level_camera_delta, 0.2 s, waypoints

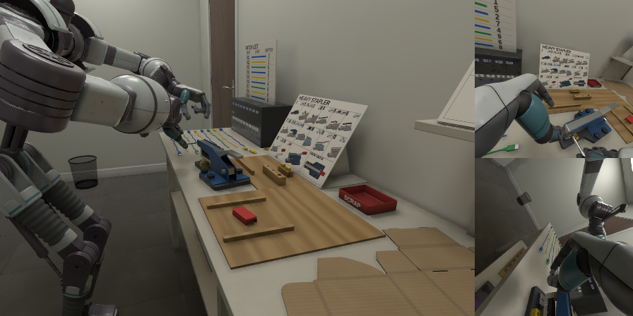R -209 279 1100, 38 81 45, -44 -26 86, 1, tips 22 43 153, 24 74 155, 9 55 79. L -164 194 1214, 21 71 -67, -95 0 -30, 34, tips 21 -20 153, 21 -95 154, 9 -55 93. Camera 385, 0 30 96, 100 0 0

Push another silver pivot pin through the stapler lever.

R502501501501501499499t501508498i501492498m500500501 L500500500500500500501t500500500i499500500m500500500
